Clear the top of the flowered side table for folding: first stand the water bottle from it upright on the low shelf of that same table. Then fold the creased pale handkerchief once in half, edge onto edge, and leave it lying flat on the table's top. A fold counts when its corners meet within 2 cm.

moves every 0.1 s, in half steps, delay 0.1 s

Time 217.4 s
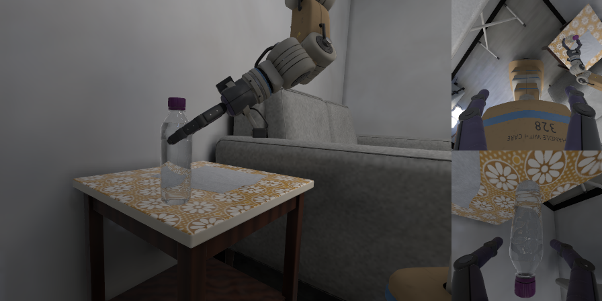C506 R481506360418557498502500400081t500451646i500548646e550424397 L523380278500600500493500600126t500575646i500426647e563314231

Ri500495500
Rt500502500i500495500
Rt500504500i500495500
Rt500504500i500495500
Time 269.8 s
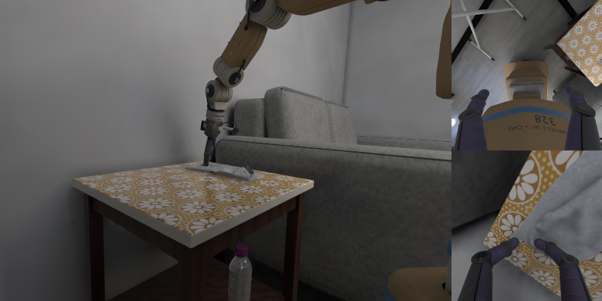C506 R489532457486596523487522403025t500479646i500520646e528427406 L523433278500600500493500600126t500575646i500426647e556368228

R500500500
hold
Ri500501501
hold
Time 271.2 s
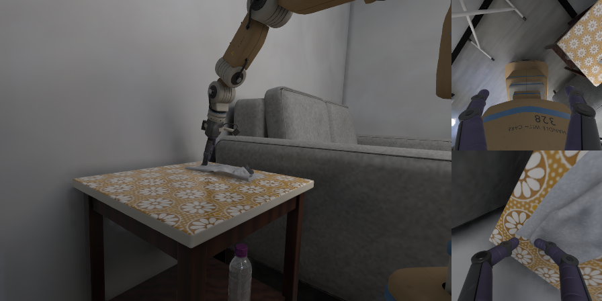C506 R488532460481594529485527405025t500479646i500521647e529426406 L523433278500600500493500600126t500575646i500426647e556368228

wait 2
R502494498
hold
R504494503502500502500
R503494505501498504500
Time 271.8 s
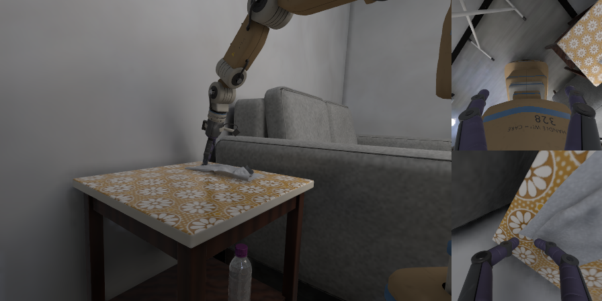C506 R488532461481593530485528405025t500479646i500521647e529427406 L523433278500600500493500600126t500575646i500426647e556368228

R505496507501498506500
R504496509503498505500
R504496509
R505494507
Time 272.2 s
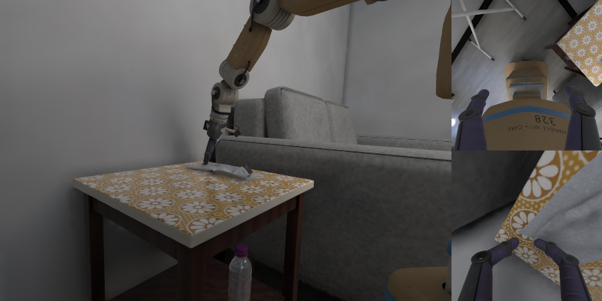C506 R489532463477592532485529405025t500479646i500521647e531427408 L523433278500600500493500600126t500575646i500426647e556368228

R503494505
hold
R502496498
hold
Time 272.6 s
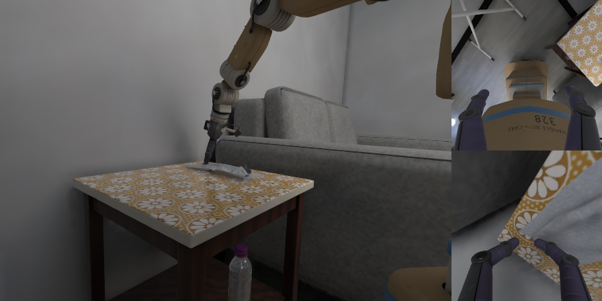C506 R489532464477592532485529405025t500479646i500521647e531427408 L523433278500600500493500600126t500575646i500426647e556368228

R502494498500502502500t500501500
R503488496497504505500t500505498i500494498
R504482493494508507500t500502500i500497500
R504484493491514512500t500504499i500493498
R505490495488520518500t500499501i500501501
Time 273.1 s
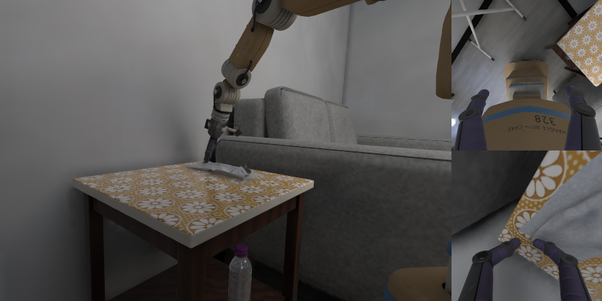C506 R489530464475592530480526405019t500482645i500517646e534425410 L523433278500600500493500600126t500575646i500426647e556368228

R505496497485524521500
R505496497485526523500
R505496497485526523500
R505496497485524523500
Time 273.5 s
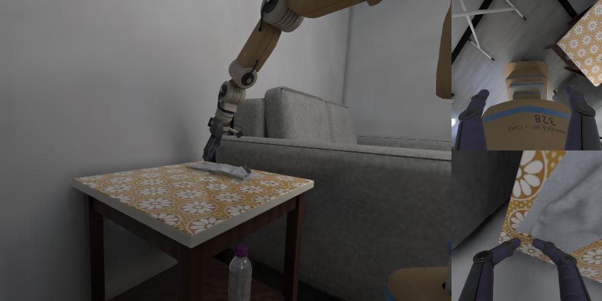C506 R489530463467591526463513408020t500481646i500518646e539425413 L523433278501600500493500600126t500575646i500426647e556368228

R505496497485524523500
R505496497485524521500
R505496497486522519500
R505496497488518518500
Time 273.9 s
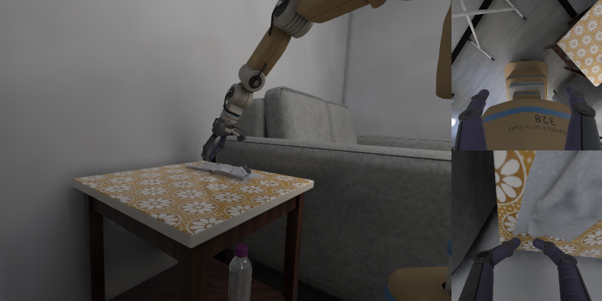C506 R489530463457587523447497415020t500481646i500518647e547427417 L523433278501600500493500600126t500575646i500426647e556368228

R503496496494512511500
hold
hold
hold
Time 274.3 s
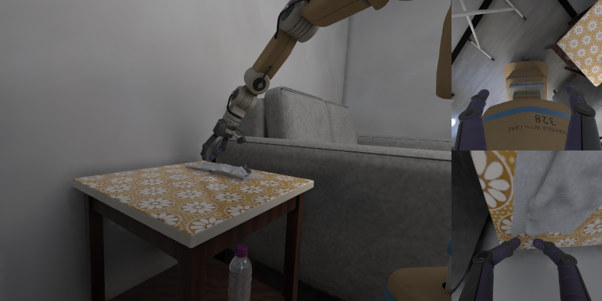C506 R490530463453585523440487421020t500481646i500518647e551429419 L523433278500600500493500600126t500575646i500426647e556368228

hold
hold
R505492497
hold
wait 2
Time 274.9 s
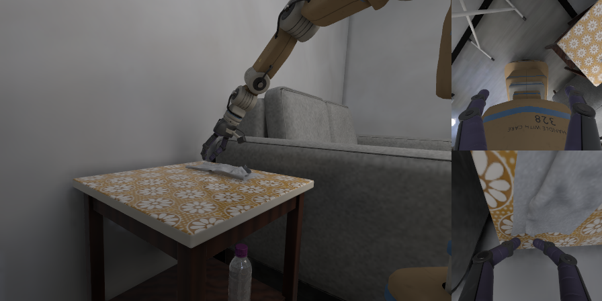C506 R490530463452585523440488421020t500481646i500518647e551428419 L523433278500600500493500600126t500575646i500426647e556368228

R509496488505500497500
R513500476508498493500e485484493
R511508478508498493500
R507514487
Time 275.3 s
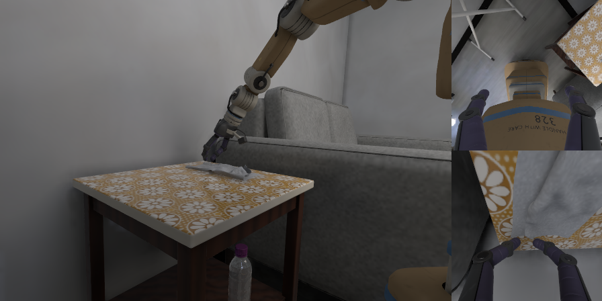C506 R491531460455585525440492420020t500481646i500518647e549426418 L523433278500600500493500600126t500575646i500426647e556368228

R505510495
hold
hold
hold
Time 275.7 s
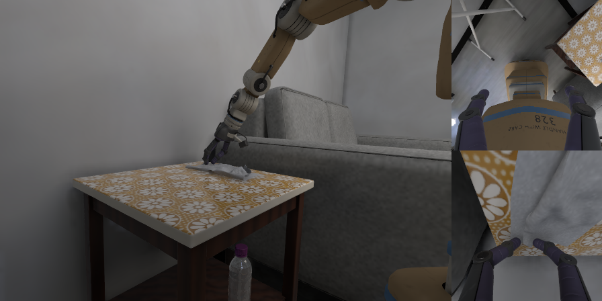C506 R492533459456586526440493420020t500481646i500518647e549427418 L523433278500600500493500600126t500575646i500426647e556368228

R501494496507500495500t500505500i500495500
R497494493514500491500
R496492491517500489500t500505500i500495500
R496492491515500489500
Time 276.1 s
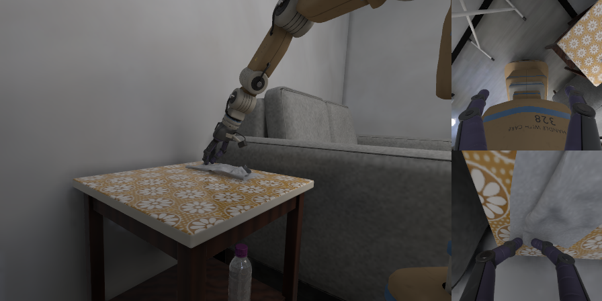C506 R491533459460586533440503420011t500486646i500514647e545426416 L523433278500600500493500600126t500575646i500426647e556368228

R496492491515500489500t500506498i500491497
R498494491515500489500t500502500i500497500
R500494492510500492500t500505498i500492497
R501496496507500495500t500509496i500487494
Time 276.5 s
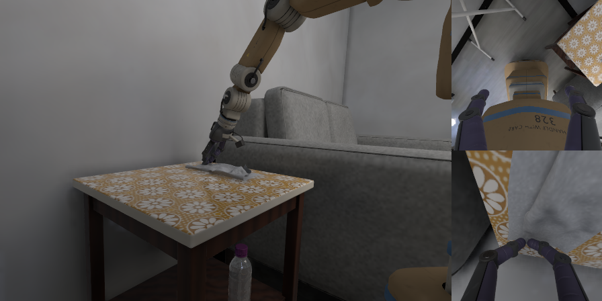C506 R490533457466585541441514421001t500490645i500508645e539424413 L523433278500600500493500600126t500575646i500426647e556368228

Rt500510496i500487494
Rt500507498i500491496
Rt500505498i500492497
Rt500504498i500493497
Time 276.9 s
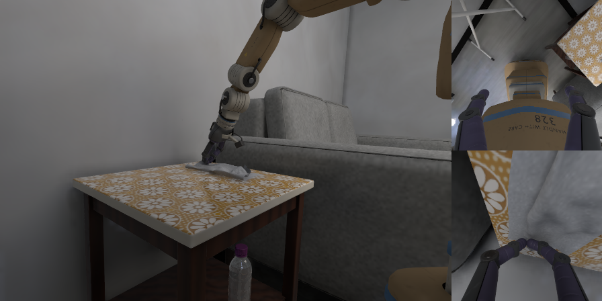C506 R490533457467584542441516421000t500492645i500507645e538424413 L523433278500600500493500600126t500575646i500426647e556368228

Rt500503499i500495498
Rt500502499i500497499
Rt500501500i500498500
Ri500499500
Rt500501500
Ri500499500
Rt500501500i500500501
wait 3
R499496496493502505500
R497496493488502510500t500497500i500502499
